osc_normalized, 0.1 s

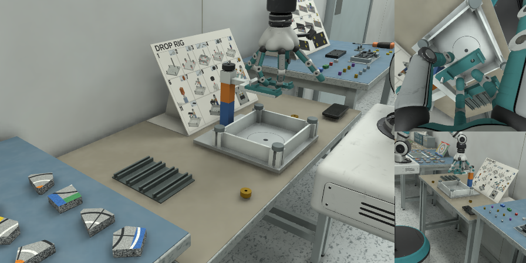R 446 -239 189, -1 -4 -100, -1 100 -4, 44, tips 0 -30 147, 112 -37 129, 18 24 146, -18 24 146, -112 -37 130. Base. Camera 36 642 471, 56 -71 -42, -79 -62 0

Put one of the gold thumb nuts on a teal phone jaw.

[-0.007, 0.004, 0.033, 0.000, 0.000, 0.000, 0.44, 0.000, 0.000, 0.000, 0.000, 0.000, 0.000, 0.000, 0.000, 0.000, 0.000, 0.000, 0.000, 0.000, 0.000, 0.000, 0.000, 0.000, 0.000]
